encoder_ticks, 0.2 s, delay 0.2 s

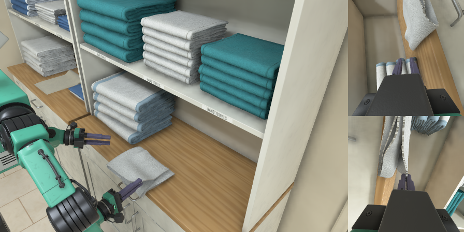R joints -6 74 -71 99 -94 -75 57, 356 -271 56, 100 8 0, -2 17 99, 3. L joints 14 53 -76 110 -82 -33 32, 401 6 73, 80 -56 -21, -17 12 -98, 20. Torso joints 789. Camera -37 -865 810, 58 60 -55, 72 -69 0
1979,2895,1236,3175,975,1190,2698,3,2209,2654,1185,3295,1110,1668,2412,20,789

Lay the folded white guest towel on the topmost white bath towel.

1981,2800,1229,3027,922,1143,2860,0,2209,2654,1185,3295,1110,1668,2412,20,789
